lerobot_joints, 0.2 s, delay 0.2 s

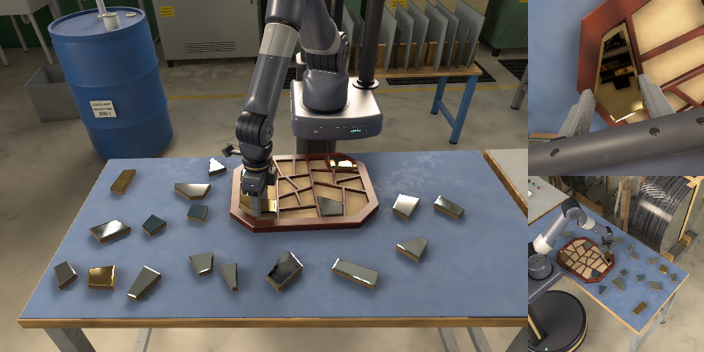R joints 26 49 89 0 42 -102, 475 -199 52, 0 0 -100, -97 24 0, 56. Torso joints 530. Base. Camera 1195 -135 722, -78 -5 -63, -3 100 -5
{"j1.pos": 25.7, "j2.pos": 49.2, "j3.pos": 88.8, "j4.pos": 0.1, "j5.pos": 41.7, "j6.pos": -102.0, "grip.pos": 51, "t1.pos": 530.0, "forward.pos": 0.0, "left.pos": 0.0, "turn_left.pos": 0.0}

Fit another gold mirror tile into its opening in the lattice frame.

{"j1.pos": 25.8, "j2.pos": 51.3, "j3.pos": 88.8, "j4.pos": 0.1, "j5.pos": 39.6, "j6.pos": -102.0, "grip.pos": 42, "t1.pos": 530.0, "forward.pos": 0.1, "left.pos": 0.3, "turn_left.pos": 0.0}
